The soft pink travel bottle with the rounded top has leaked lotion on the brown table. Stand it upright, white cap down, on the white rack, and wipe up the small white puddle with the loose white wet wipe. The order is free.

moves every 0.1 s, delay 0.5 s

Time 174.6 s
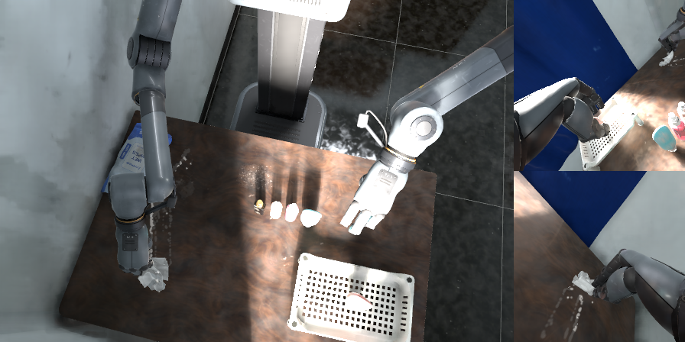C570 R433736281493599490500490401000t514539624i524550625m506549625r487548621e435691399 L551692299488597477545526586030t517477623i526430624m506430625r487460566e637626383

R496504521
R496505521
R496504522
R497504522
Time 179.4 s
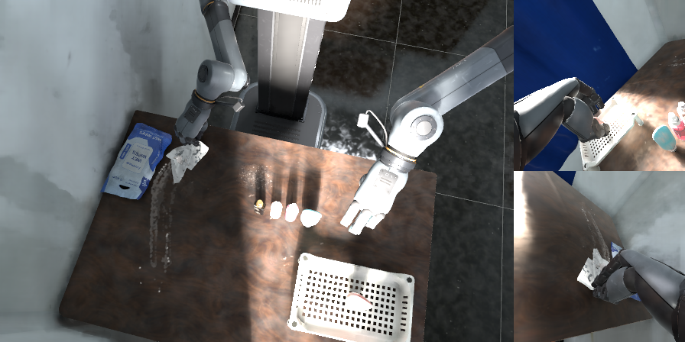C570 R455749366491600498436493424000t514539624i524550625m506548625r487548621e463702474 L551692299488597477545526586030t517477623i526430624m506430625r487460566e637626383

hold
hold
hold
hold
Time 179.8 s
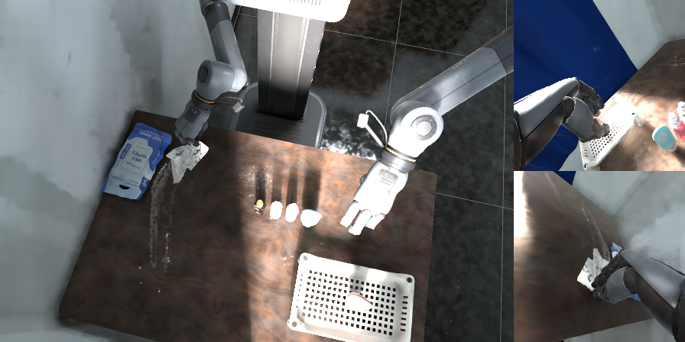C570 R455749365491600498435493424000t514539624i524550625m506548625r487548621e463702474 L551692299488597477545526586030t517477623i526430624m506430625r487460566e637626383

hold
hold
hold
hold
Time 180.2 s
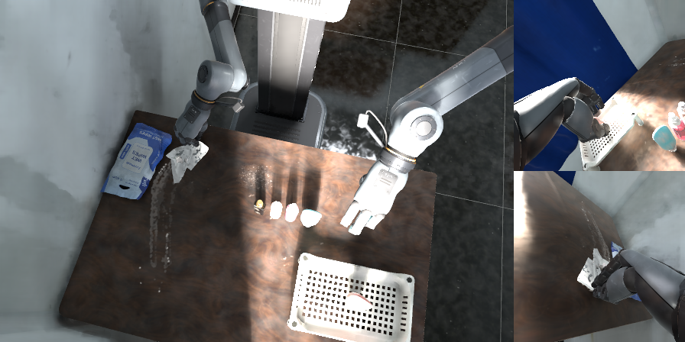C570 R455749365491600498435493424000t514539624i524550625m506548625r487548621e463702474 L551692299488597477545526586030t517477623i526430624m506430625r487460566e637626383

hold
hold
hold
hold
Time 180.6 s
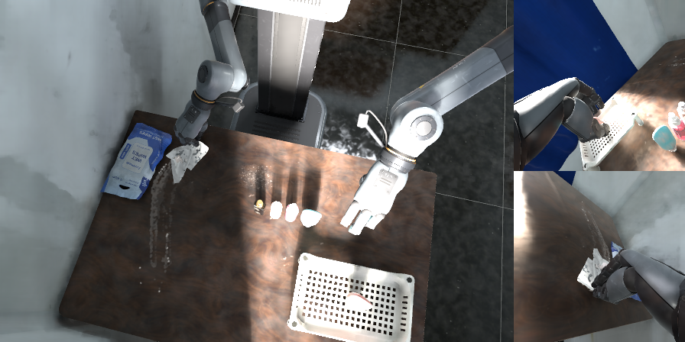C570 R455749365491600498435493424000t514539624i524550625m506548625r487548621e463702474 L551692299488597477545526586030t517477623i526430624m506430625r487460566e637626383

R496496496501498499500
R493493492502496498500
R491491490502495498500
R490491489503495498500
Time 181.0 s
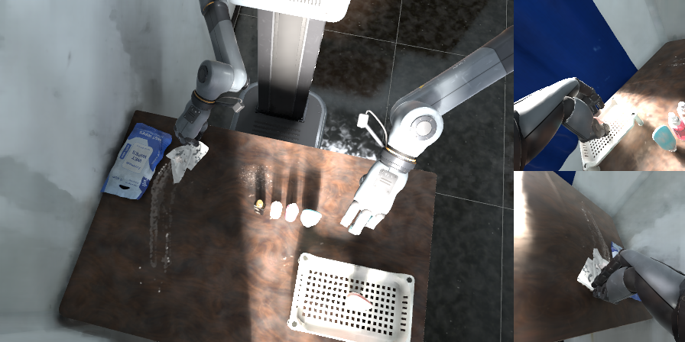C570 R455749365491600498435493424000t514539624i524550625m506548625r487548621e463702474 L551692299488597477545526586030t517477623i526430624m506430625r487460566e637626383

R490493488503495498500e486505485
R490495487503494498500e486505485
R490496486503493498500e488504485
R492498486503493498500e488504484
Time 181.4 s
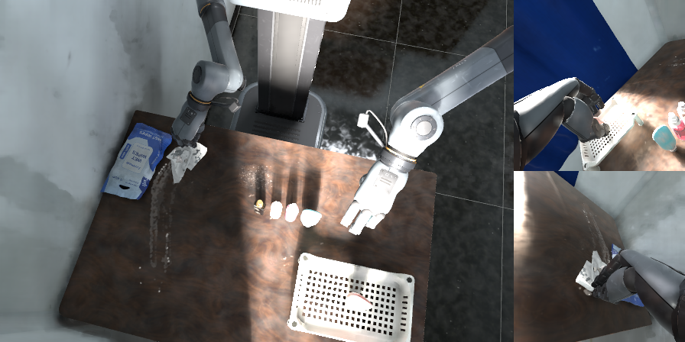C570 R454747363493600500438496421000t514539624i524550625m506548625r487548621e461702472 L551692300488597477545526586030t517477623i526430624m506430625r487460566e637626383

R492500486503494498500
R492501487503494499500
R493501487502494499500
R494501486502494498500
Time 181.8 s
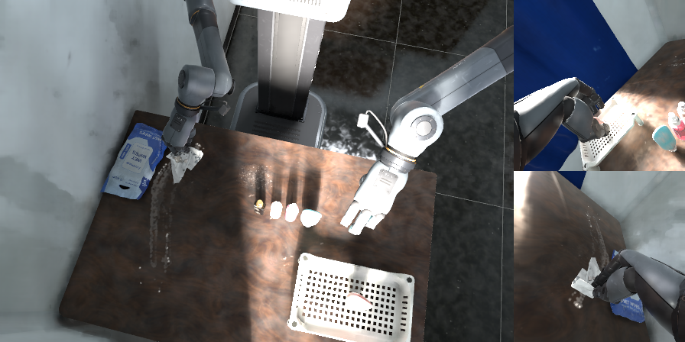C570 R449744358496600504446501416000t514539624i524550625m506548625r487548621e456705466 L551692299488597477545526586030t517477623i526430624m506430625r487460566e637626383

R495501485502494498500
R495501485502495499500
R495501485502495499500
R497502486502494499500
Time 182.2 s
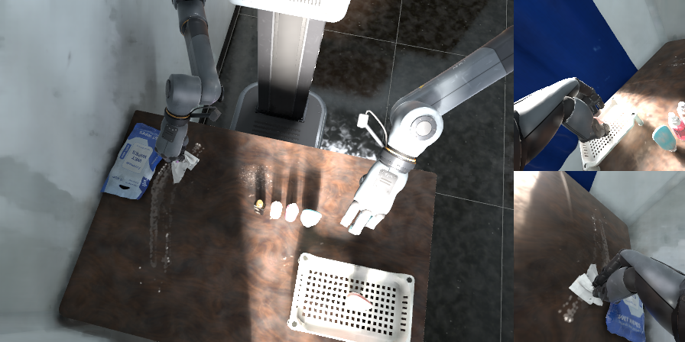C570 R446745352498600509454507411000t514539624i524550625m506548625r487548621e451706459 L551692299488597477545526586030t517477623i526430624m506430625r487460566e637626383

R498502486502495500500
R498502485501495500500
R498502485501495499500
R499502485501495499500
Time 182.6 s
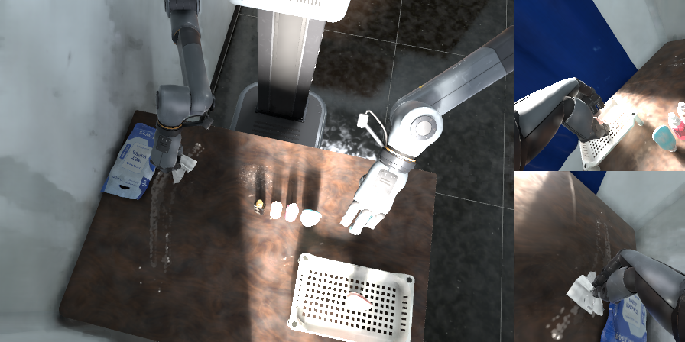C570 R443745345499599512463511408000t514539624i524550625m506548625r487548621e446707450 L551692299488597477545526586030t517477623i526430624m506430625r487460566e637626383

R499502485501495500500
R499502485501495500500
R499501484501496500500
R499501484501496499500
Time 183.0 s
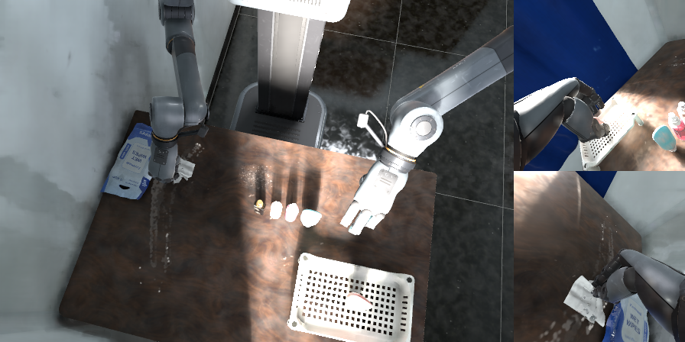C570 R443746339499599515470514406000t514539624i524550625m506548625r487548621e444707444 L551692299488597477545526586030t517477623i526430624m506430625r487460566e637626383

R500501484501496499500
R500501484501496500500
R500501484500496500500
R500501484499497500500
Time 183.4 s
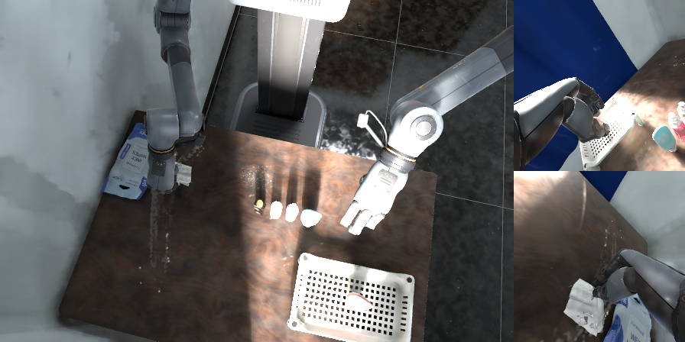C570 R442747332498599517477516404000t514539624i524550625m506548625r487548621e442707437 L551692299488597477545526586030t517477623i526430624m506430625r487460566e637626383

R501501484498498500500
R502500484498498500500
R501500483499498500500
R501500483499498500500
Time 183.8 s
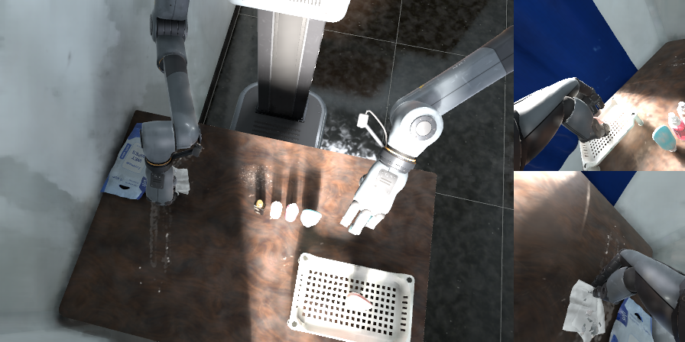C570 R442748325498598518483518403000t514539624i524550625m506548625r487548621e440706429 L551692299488597477545526586030t517477623i526430624m506430625r487460566e637626383

R501500483498498500500
R502500483498498500500
R502500483498498500500
R501500483499498501500
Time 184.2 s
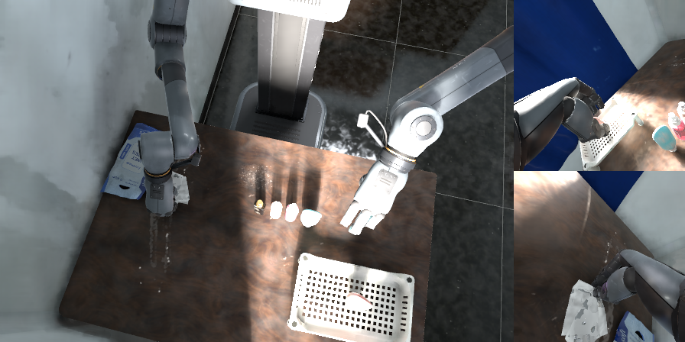C570 R442748318497599517487516402000t514539624i524550625m506548625r487548621e440704423 L551692299488597477545526586030t517477623i526430624m506430625r487460566e637626383

R501500483499498501500
R501500483498498500500
R501501484498498500500
R501500484499498500500
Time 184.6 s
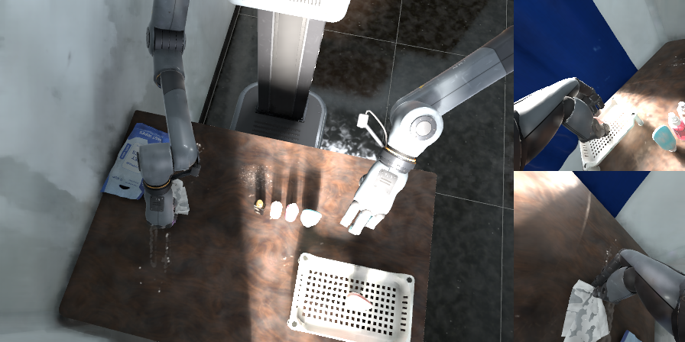C570 R443748310497599514490514402000t514539624i524550625m506548625r487548621e440703417 L551692299488597477545526586030t517477623i526430624m506430625r487460566e637626383

R502500484499498500500
R502500486
R500500492499499500500
hold
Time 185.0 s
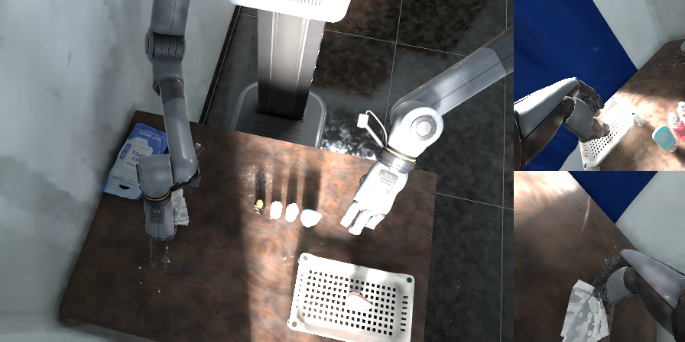C570 R443748302496599513493512401000t514539624i524550625m506548625r487548621e441700410 L551692299488597477545526586030t517477623i526430624m506430625r487460566e637626383

hold
R500500501
hold
hold
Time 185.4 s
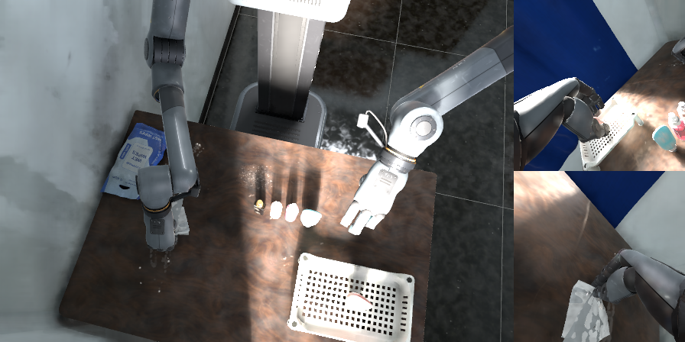C570 R444749296495599511495511401000t514539624i524550625m506548625r487548621e442698403 L551692299488597477545526586030t517477623i526430624m506430625r487460566e637626383

hold
hold
hold
hold
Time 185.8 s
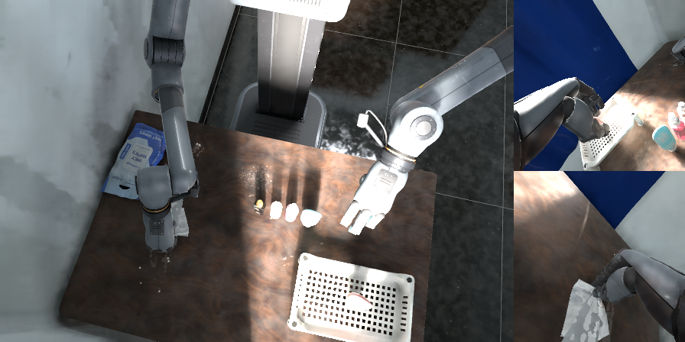C570 R444749296495599511495511401000t514539624i524550625m506548625r487548621e442698404 L551692299488597477545526586030t517477623i526430624m506430625r487460566e637626383

hold
hold
hold
hold
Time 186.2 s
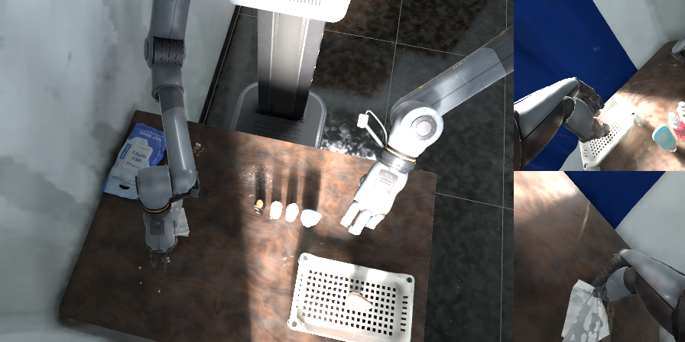C570 R444749296495599511495511401000t514539624i524550625m506548625r487548621e442698404 L551692299488597477545526586030t517477623i526430624m506430625r487460566e637626383

hold
hold
hold
hold
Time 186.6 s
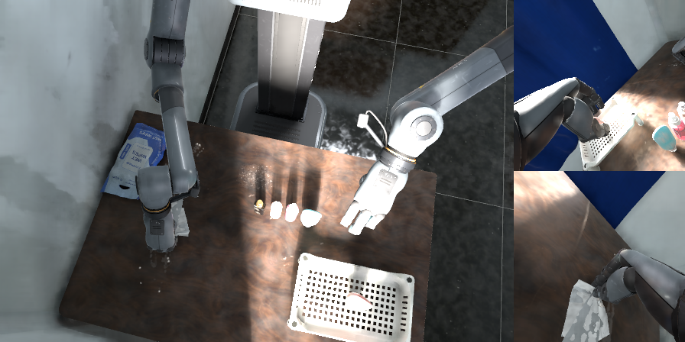C570 R444749296495599511495511401000t514539624i524550625m506548625r487548621e442698404 L551692299488597477545526586030t517477623i526430624m506430625r487460566e637626383

hold
hold
hold
hold
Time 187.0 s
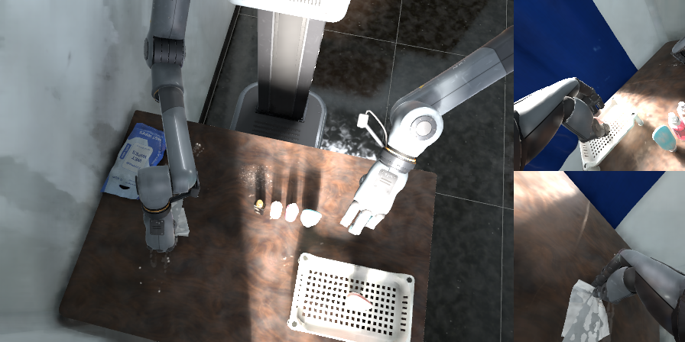C570 R444749296495599511495511401000t514539624i524550625m506548625r487548621e442698404 L551692299488597477545526586030t517477623i526430624m506430625r487460566e637626383

hold
hold
hold
hold
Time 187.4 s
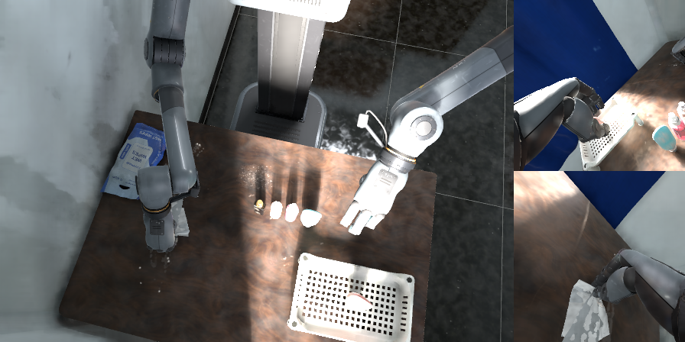C570 R444749296495599511495511401000t514539624i524550625m506548625r487548621e442698404 L551692299488597477545526586030t517477623i526430624m506430625r487460566e637626383

hold
R496499495499502500500
R491499490499505500500
R489499487498506500500
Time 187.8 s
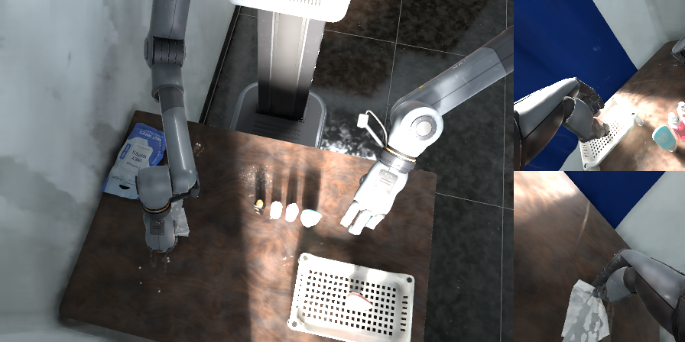C570 R444749296495599511495511401000t514539624i524550625m506548625r487548621e442698404 L551692299488597477545526586030t517477623i526430624m506430625r487460566e637626383

R489499485498506501500
R490499483498505501500
R492499482499504500500
R494500481
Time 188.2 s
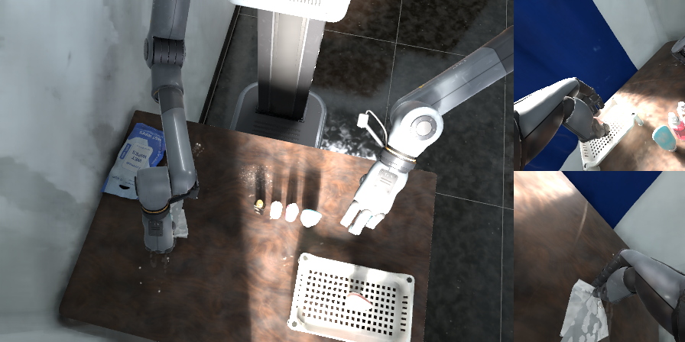C570 R443748294496599510493510401000t514539624i524550625m506548625r487548621e442697403 L551692300488597477545526586030t517477623i526430624m506430625r487460566e637626383

R496500479
R497500478
R498499480
R498494485
